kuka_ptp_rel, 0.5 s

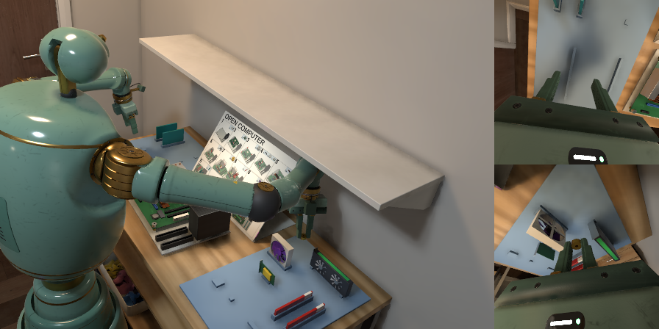R joints 86 56 -85 70 116 -119 6, 515 -488 120, -19 -22 -96, 75 -66 0, 18. L joints 57 61 -47 112 104 -111 65, 487 325 147, 20 -4 -98, -23 -97 0, 60. Torso joints 300. Base. Camera -404 -942 964, 68 51 -53, 66 -75 11

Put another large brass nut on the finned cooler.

R: PTP_REL {A1 6.80, A2 -4.44, A3 -5.96, A4 10.49, A5 13.82, A6 -6.51, A7 30.38}
R: GRIP(0.0)
L: PTP_REL {A1 0.03, A2 -0.02, A3 -0.02, A4 0.01, A5 0.01, A6 -0.03, A7 0.05}
